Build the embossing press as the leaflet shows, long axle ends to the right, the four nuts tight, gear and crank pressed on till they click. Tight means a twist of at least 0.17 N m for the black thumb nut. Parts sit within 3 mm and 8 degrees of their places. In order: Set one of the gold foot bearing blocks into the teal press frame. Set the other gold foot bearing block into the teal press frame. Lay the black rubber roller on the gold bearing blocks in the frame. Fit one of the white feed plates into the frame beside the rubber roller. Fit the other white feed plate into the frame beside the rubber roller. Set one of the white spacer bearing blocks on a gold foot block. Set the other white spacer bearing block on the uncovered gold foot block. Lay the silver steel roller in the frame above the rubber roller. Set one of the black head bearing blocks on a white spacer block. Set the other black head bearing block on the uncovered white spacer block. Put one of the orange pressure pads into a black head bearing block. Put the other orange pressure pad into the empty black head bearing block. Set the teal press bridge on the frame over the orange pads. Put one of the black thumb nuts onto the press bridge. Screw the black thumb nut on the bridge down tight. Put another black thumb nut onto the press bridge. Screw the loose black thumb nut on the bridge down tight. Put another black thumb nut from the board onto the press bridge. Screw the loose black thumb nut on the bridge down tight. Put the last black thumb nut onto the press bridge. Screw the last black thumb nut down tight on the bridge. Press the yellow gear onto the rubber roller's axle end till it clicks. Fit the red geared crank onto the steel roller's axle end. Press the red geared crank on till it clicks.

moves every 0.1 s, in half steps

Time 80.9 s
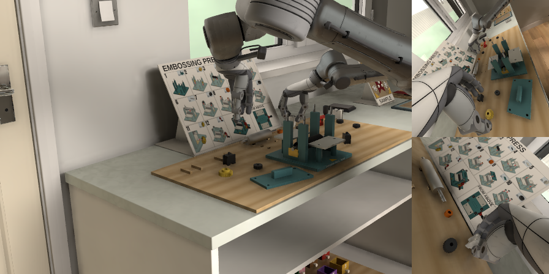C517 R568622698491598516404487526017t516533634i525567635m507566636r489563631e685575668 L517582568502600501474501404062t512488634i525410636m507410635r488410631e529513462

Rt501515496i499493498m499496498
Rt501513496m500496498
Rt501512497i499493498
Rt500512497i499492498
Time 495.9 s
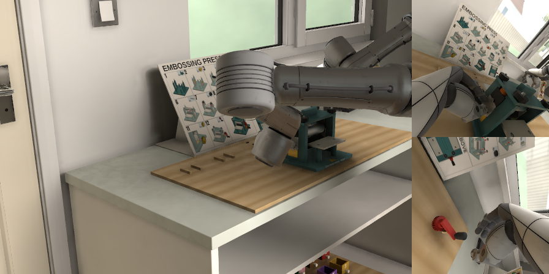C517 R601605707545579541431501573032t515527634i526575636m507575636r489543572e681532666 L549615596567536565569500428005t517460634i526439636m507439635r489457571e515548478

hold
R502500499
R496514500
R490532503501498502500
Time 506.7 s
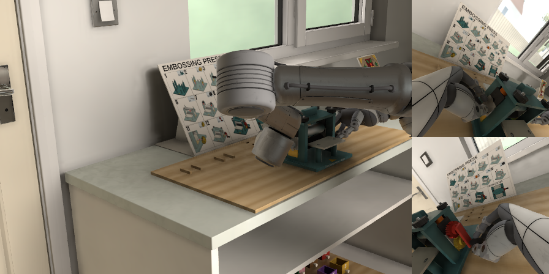C517 R591621636435548441432497573011t516536634i526562635m507564635r489547560e728590658 L550615596567536565569500428005t517460634i526439635m507439635r489457571e515548478

Rt500499500i500501500m500501500
Li501495502
R502498499
Rt500499500i500501500m500501500
Rt500498500i500503500m500502500
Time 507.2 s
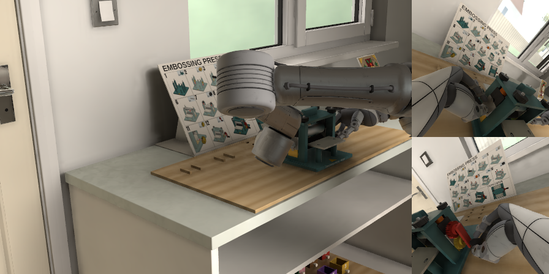C517 R591621636435548441432497573015t516533635i526563635m507566636r489547560e728590658 L550615596567536565569500428005t517460634i525439635m507439635r489457571e515548478

Rt499494500i500509500m500506500r500499502
Ri500509500m500507500r500498505
Rr500499506
Rt500499500r500499506
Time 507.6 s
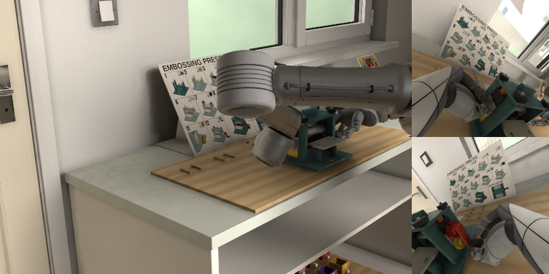C517 R591621636435549441432497573029t515528635i526573635m507573636r489545565e728590658 L550615596567536565569500428005t517460634i525439635m507439635r489457571e515548478

Rr500499505
Rr500498505
Rr500499503
hold
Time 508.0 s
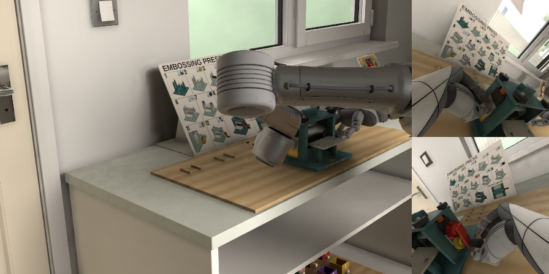C517 R591621636435549441432497573029t515528635i526573635m507574636r489543571e728590658 L550615596567536565569500428005t517460634i525439635m507439635r489457571e515548478

R512492509
R523482516498500501500t500502500i500499500m500498500
R523472512495498503500t501506500i500496500m500495500
R516464504491498505500i500495500m500494500 Li502494502
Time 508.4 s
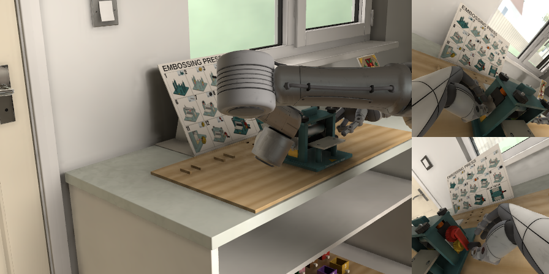C517 R595616639435546440431498573023t515531635i526571635m507570636r489544571e732586658 L550615596567536565569500428005t517460634i525439635m507439635r489457571e515548478

R506466494490500506500t501506500i500495500m500494500
R496472486490500506500t501505500i500495500m500494500
R491482484493500504500t501505500i500495500m500494500
R490490487498500504500t501505500i500495500m500494500
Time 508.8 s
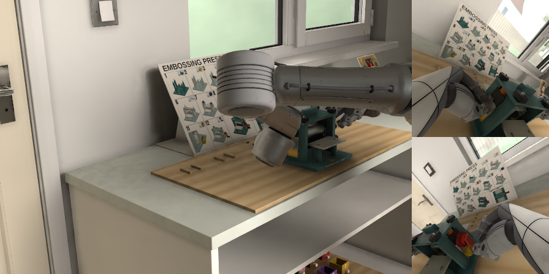C517 R594611636434541437431500573012t516537635i526565635m507564636r489544571e732586658 L550615596567536565569500428005t517460634i526439636m507439635r489457571e515548478

R494494490t501504500i500495500
R500498496498500501500t500505498i499497499m500497498
Rt500501500i500499500m500500499
Ri500499500
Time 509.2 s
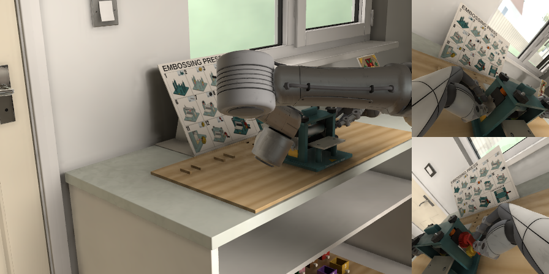C517 R592611635433540437431500573003t517541634i526561635m507560635r489544571e731588658 L550615596567536565569500428005t517460634i526439636m507439635r489457571e515548478

Rm500501501
hold
hold
R501498497 Li502494501
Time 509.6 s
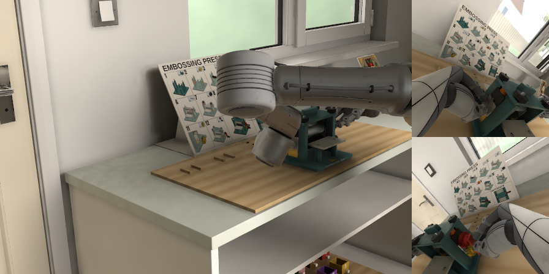C517 R592611635433540437431500573004t517540635i526560635m507560635r489544571e731588658 L550615596567536565569500428005t517460634i526439636m507439635r489457571e515548478

R498498492
R497500490
R498500492
R498498492
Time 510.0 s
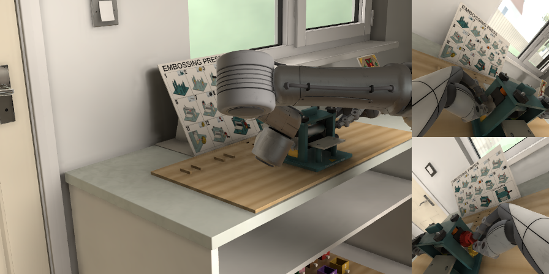C517 R591611634433540437431500573004t517540635i526560635m507560635r489544571e730589658 L550615596567536565569500428005t517460634i526439635m507439635r489457571e515548478

R499498494502500499500 Li501495502
R499498494
R497498495
R496498493
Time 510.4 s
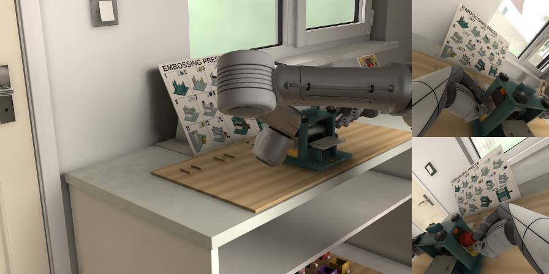C517 R591611633433540438432500573003t517540635i525559635m507560635r489544571e729589658 L550615596567536565569500428005t517460634i525439635m507439635r489457571e515548478

R494498490
R493500488
R495500487 Li502494502
R494498485i501503502
R493498483
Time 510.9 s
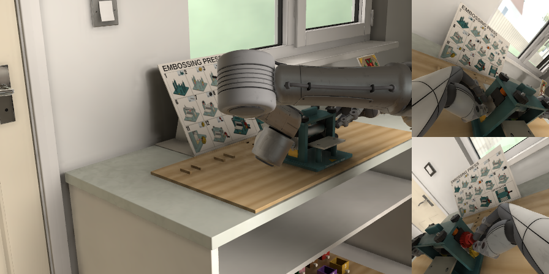C517 R590611633433540438432500574002t517540635i525558634m507560635r489544571e728589658 L550615596567536565569500428005t517460634i525440635m507439635r489457571e515548478

Ri501505502
hold
Ri502506502 Li502493503
Ri502507502
hold
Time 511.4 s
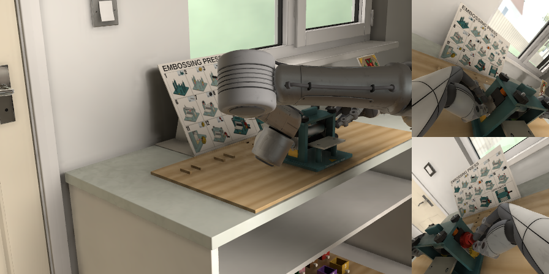C517 R590611633433540438432500574002t517540635i525557634m507560635r489544571e728589658 L549615596567536565570500428004t517460634i525440636m507439635r489457571e515548478

Ri502507503 Li502492502
R494500482i503508503
R500500488
R503498494t500499500i503510503m500501500 Li503492502
R502498496498498504500t499495500i502513502m500505500
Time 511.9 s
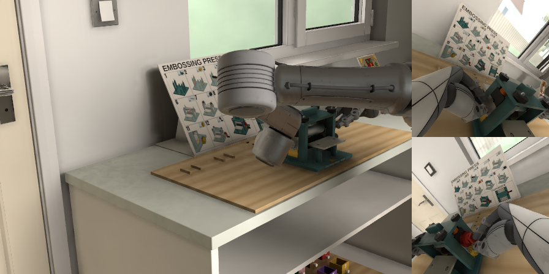C517 R591611633433540438432500573004t517540635i526560636m507561635r489544571e729589658 L550615596567536565570500428005t517460634i525439636m507439635r489457571e515548478

R499496498494498506500t499492500i503519502m500508500 Li503492501
R495494499492498510500t498490500i503522501m500510500 L510498506
R488494495489500513500t498489500i502524500m500511500 Li502493501
R486494492487500514500t498489499i500520498m500511500
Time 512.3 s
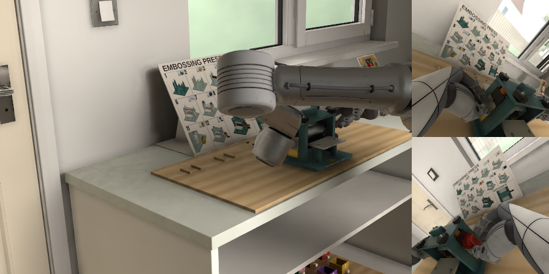C517 R590610633431534435431500573025t515532635i528577637m507570635r489544571e729596655 L550615596567536565569500428005t517460634i526438635m507439635r489457571e515548478

R491496496487500514500i498502499m500508500
Ri498494500m500505500
hold
R503498501 Li501494502
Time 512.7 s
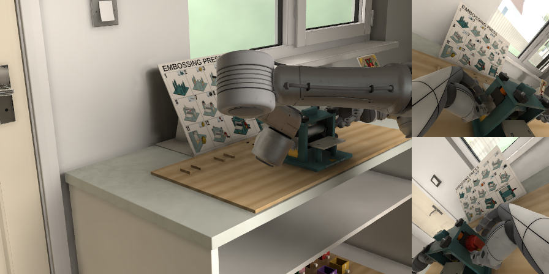C517 R588609632429524433431500573042t514523634i526581636m507580635r489544571e729603652 L550615596567536565569500428005t517460634i526438635m507439635r489457571e515548478

R502498499i500498500
R494498494 Li501494503
R487498486t500501501i500497500m500498500
R485498483t501504501i500494500m500495500
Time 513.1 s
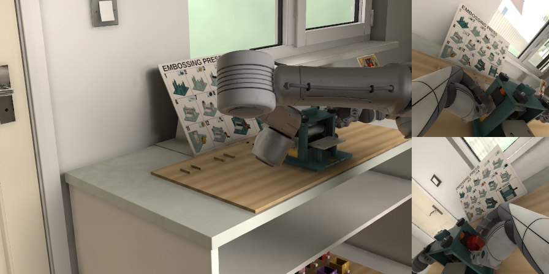C517 R587609631429524434431500573041t514522634i526580636m507580635r489544571e727604653 L550615596567536565569500428005t517460634i525439635m507439635r489457571e515548478

R488498484m500495500
R495500491t500501500i500498500m500499500
R501498497t500506498i499497499m500497499r500500499
Rt501511497i499494498m500494498r500500497
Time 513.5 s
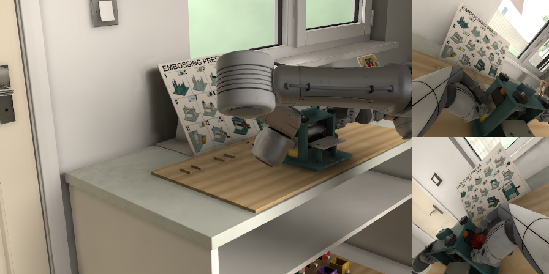C517 R584609629429524434432500573033t515526634i526575636m507577635r489544571e724605653 L550615596567536565569500428005t517460634i525440636m507439635r489457571e515548478

Rt501514497i499493498m500493498 Li502492501
R504498502t501513496i499492498m500492497r500500497
R505498504t500512497r500500497
R507498505t500512497i499492499m499492498r500500497 Li502493502
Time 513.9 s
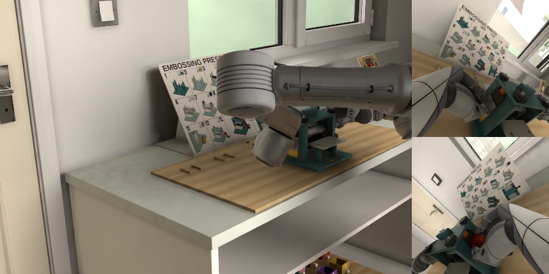C517 R584609629429524433431500573028t515530633i526573635m507575635r489544568e724605653 L550615596567536565569500428005t517460634i525438635m507439635r489457571e515548478

R508498507t500512497r500500497
R510500508t500511497r500501497
R512502509t500509498i499494498m500494498r500501497
Rt500506499i499496499m500495499r500501497 Li502494502
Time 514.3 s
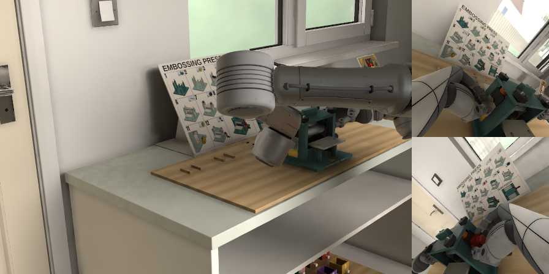C517 R585609629429524433431499573027t515531633i526573636m506575635r489544563e725605653 L550615596567536565569500428005t517460634i526438635m507439635r489457571e515548478

Rt499504499i499497499m500497499r500501498
Rt499500500m501500500r500501499
Ri499498500r500501501
Rt499497501i500499500m500501500r500500502 L508496502
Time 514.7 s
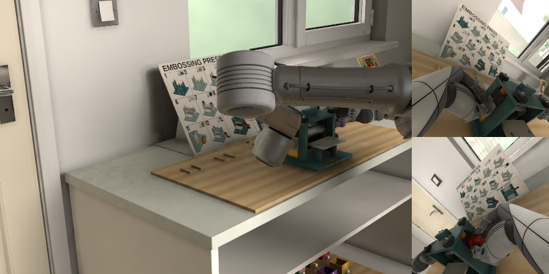C517 R586609630429524433431499573025t516532633i526573636m507573635r489546562e726605653 L550615596567536565569500428005t517460634i526439635m507439635r489457571e515548478

Rt499496501i500500499m500502501r500499503 L497492490
Rt499493501i500503500m500505501r500499506 L481484476
Rt499492501i500506500m500506501r500498507 L471468466i500501500
R503496501t499493500m500505500r500499506 L468450465499502503500i498505499
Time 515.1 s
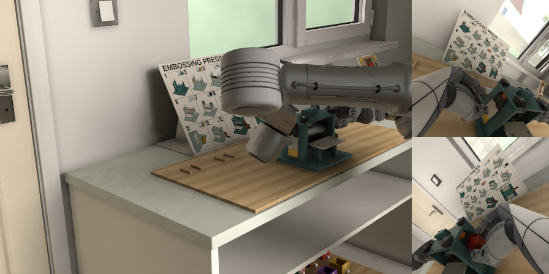C517 R586609630429524434432500573035t515526634i526576636m507577636r489544568e726605652 L546611592568536564569500428008t517460634i528433637m507439635r489457571e516546471

R517492513r500499504 L468444470495508507500i498506499
R535486528 L467446475490514511500t500502500i499502499m500498500
R542470536 L471456482487520517500t499505500i500497499m500495500
R542454536 L478468485484524521500t499508500i500492499m500492500
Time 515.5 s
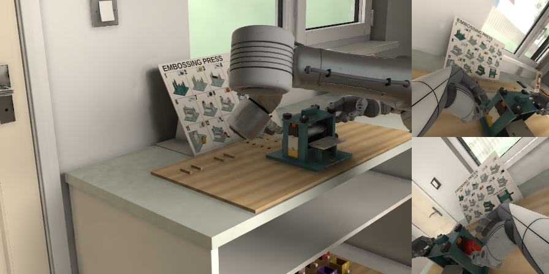C517 R592606636429524434432500573042t514522634i526580636m507580635r489543571e732598653 L539601586570546555562500421009t517462634i526437636m507437635r489457571e520536464

R538444533504494495500 L480476486484524523500t498510500i500490500m500490500e506478499
R531444528510488489500t500499500i500501500m500501500 L481478488485524525500t498511500i500489500m500489500e504484502
R522454522517482485500t499496500i500505500m500505500 L481478488486524524500t498511500i500489500m500489500e501488506
R517468520520478483500t499492500i500508500m500508500 L481480488488526523500t498511500i500489500m500489500e500492507
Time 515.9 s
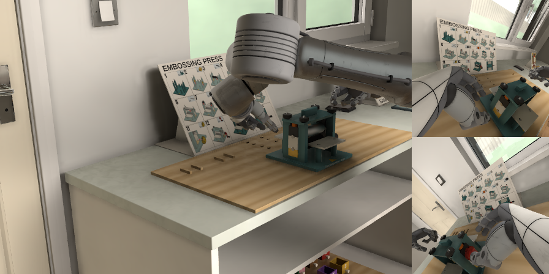C517 R599595642439535429424499565047t513520634i526582636m507583636r489543572e737572659 L534596583568565533544500410037t514476634i526422635m507422635r489457571e521531463

R513476522522478482500t499492500i500508500m500507500 L480480486489526525500t498511499i500489500m500489500
R513482522524478481500e465374511 L483480487490524527500t498510499i500491500m500491500
R514484520525478483500m500502500e464396505 L483482487490524527500m500494500
R513486518525476483500e463416503 L484482488493524527500
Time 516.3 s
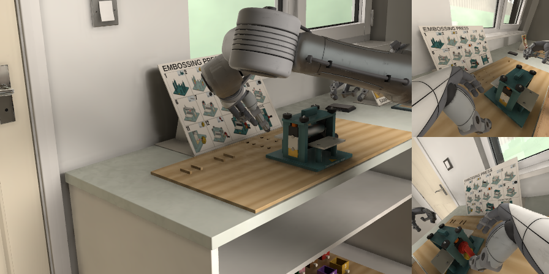C517 R602592647456554428415499552060t512513634i526589636m507588636r489543572e731546661 L529593580558580516526500404059t513487634i526412635m507412635r489457571e522529465

R511486515526476485500e466432501 L484482488495524526500
R512488512528476484500 L485482486495524526500
R510486513529476486500 L485482486496526528500
R510486513528476488500 L485478486498526529500
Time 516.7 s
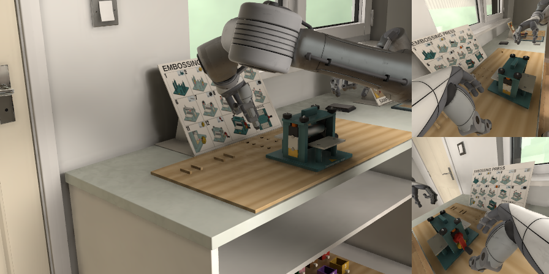C517 R605590650474572435407499536060t512513634i526589636m507589635r489543572e726533661 L524589577542591504507501400060t512487634i526412635m507411635r489457571e522527466

R510486513528476488500 L487478486498524529500
R509486511529478490500 L488482484500524528500
R511486510528478493500 L488482484500524528500
R511488507528476493500 L485482483502524527500
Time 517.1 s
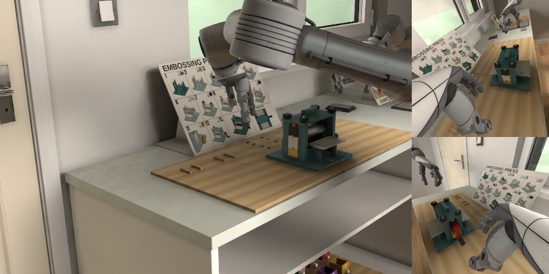C517 R608588653489585448402500520060t512513634i526589636m507589635r489543572e722526660 L520585574522598498489501401060t512487634i526412635m507411635r489457571e523525465

R511488510529476495500 L485482483503524526500
R511486510527478496500 L485484483503524526500e505492493
R512484509529478497500 L488484484504520523500e506490494
R514486508530476499500 L495488487505514516500
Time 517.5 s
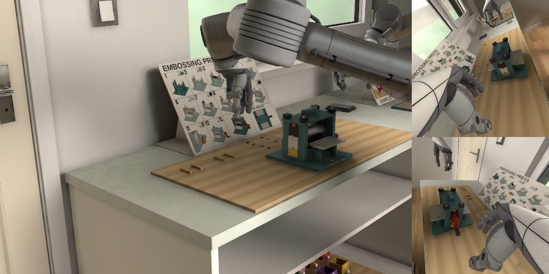C517 R610586656498593465400500505060t512513634i526589636m507589635r489543572e720522659 L517582571505600499474500403060t512487634i526412635m507411635r489457571e524524463

R515488510530478499500 L498494492503508510500
R515488510528478500500
R515488510529478502500
R515488510527478503500
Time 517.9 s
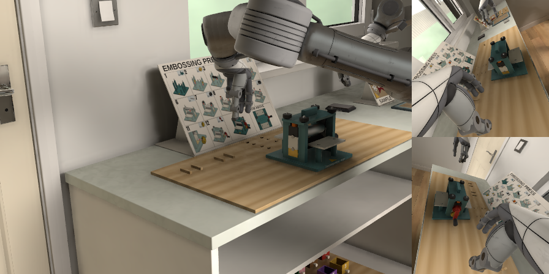C517 R614584660502599489401500486060t512513634i526589636m507589635r489543572e721520658 L516582570501600500471501404060t512487634i526412635m507411635r489457571e525524462

R513490506523482503500
R509492504518486503500
R505494501510492501500
hold
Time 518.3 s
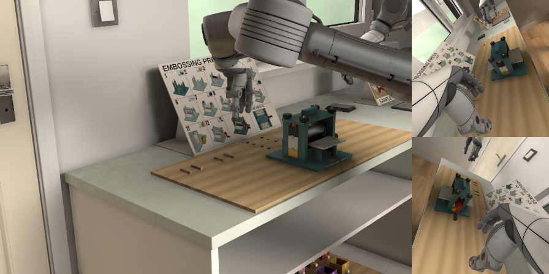C517 R615583661501600500403501477060t512513634i526589636m507589635r489543572e723519657 L516582570501600500471501404060t512487634i526412635m507411635r489457571e525524462

hold
hold
hold
R501498497
R498500497
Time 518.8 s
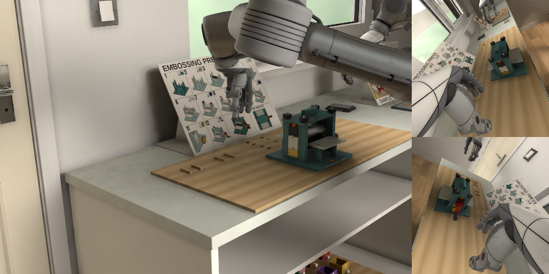C517 R615583661501600500403501477060t512513634i526589636m507589635r489543572e723519657 L516582570501600500471501404060t512487634i526412635m507411635r489457571e525524462

hold
R501498497
hold
hold
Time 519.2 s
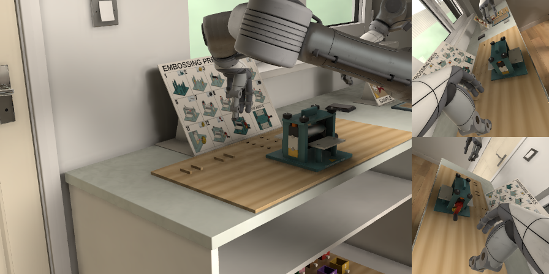C517 R615583661501600499403501477060t512513634i526589636m507589635r489543572e723519657 L516582570501600500471501404060t512487634i526412635m507411635r489457571e525524462

hold
hold
hold
hold
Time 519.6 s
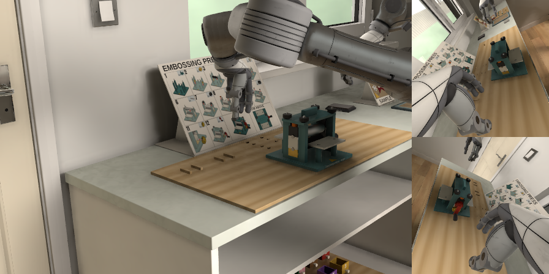C517 R615583661501600499403501477060t512513634i526589636m507589635r489543572e723519657 L516582570501600500471501404060t512487634i526412635m507411635r489457571e525524462

done
